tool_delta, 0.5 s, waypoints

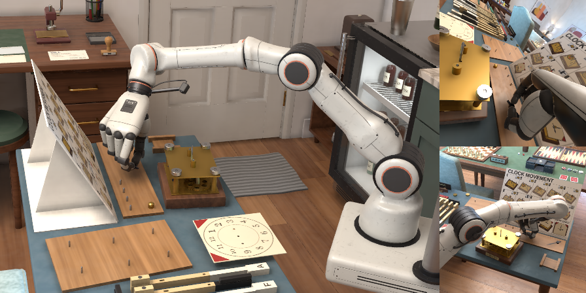R -174 885 1608, -1 100 -5, -34 -5 -94, 1, tips 25 50 154, 26 80 156, 9 64 89, -14 60 80, -31 59 72. Base. Camera 913, 3 45 89, 100 -7 0

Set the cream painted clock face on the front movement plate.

R470472505500499509499t501505498i501496498m500500500r500500500l501500500 B500500500
